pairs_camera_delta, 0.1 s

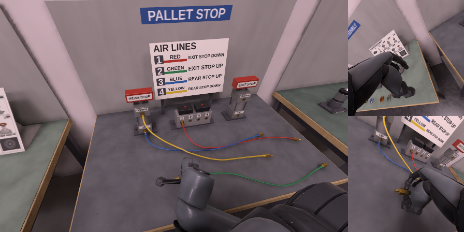R 37 233 572, -11 73 68, 20 -65 73, 3, tips 17 31 106, 25 57 108, 6 45 63, -14 43 56. L -512 189 284, 0 74 67, 47 59 -65, 38, tips 17 -9 123, 27 -84 125, 6 -44 75, -13 -40 67. Base. Head -28 42. Camera 619, 0 -74 -67

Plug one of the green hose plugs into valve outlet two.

R: position x=+20 y=-33 z=+13 rotation rx=-1.5 ry=+4.8 rz=+3.6 grip=-3 thumb thumb_x=+3 thumb_y=+14 thumb_z=-6 index index_x=-1 index_y=-12 index_z=-6 middle middle_x=+0 middle_y=+0 middle_z=+1 ring ring_x=+0 ring_y=+0 ring_z=+0 | L: position x=+0 y=+0 z=+1 grip=+1 thumb thumb_x=+0 thumb_y=+0 thumb_z=+0 index index_x=+0 index_y=+0 index_z=+0 middle middle_x=+0 middle_y=+0 middle_z=+0 ring ring_x=+0 ring_y=+0 ring_z=+0 | base forward=+0 left=+0 turn_left=+0.0 | head pan=+0.1 tilt=+0.0
